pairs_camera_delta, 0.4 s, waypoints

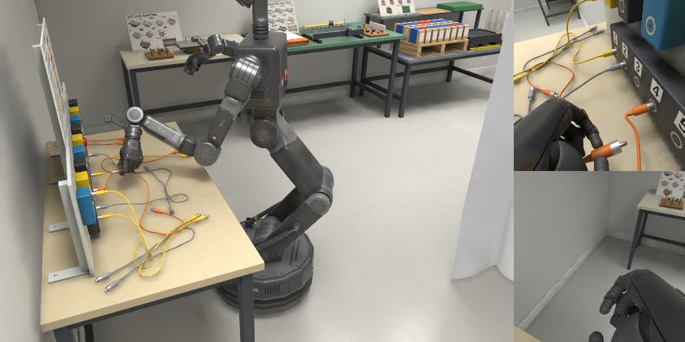R -349 -481 2222, -47 86 17, -49 -42 77, 12, tips 17 28 106, 17 66 108, 6 44 74, -10 40 66, -21 39 60. L -511 10 1675, -42 85 31, -43 -49 76, 2, tips 17 -34 107, 19 -56 109, 7 -45 63, -10 -43 55, -22 -42 51. Base. Camera 880, -2 -88 -48

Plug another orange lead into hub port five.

R: position x=-2 y=+0 z=+5 rotation rx=-0.1 ry=+0.1 rz=-0.1 grip=+1 thumb thumb_x=+0 thumb_y=+0 thumb_z=+0 index index_x=+0 index_y=+0 index_z=+0 middle middle_x=+0 middle_y=+0 middle_z=+0 ring ring_x=+0 ring_y=+0 ring_z=-1 little little_x=+0 little_y=+0 little_z=+0 | L: position x=-2 y=-3 z=+3 rotation rx=-0.1 ry=+0.1 rz=-0.1 grip=-2 thumb thumb_x=+1 thumb_y=-10 thumb_z=-5 index index_x=+1 index_y=+10 index_z=-6 middle middle_x=+0 middle_y=+0 middle_z=+0 ring ring_x=+0 ring_y=+0 ring_z=+0 little little_x=+1 little_y=+1 little_z=+1 | base forward=+0 left=+0 turn_left=+0.0
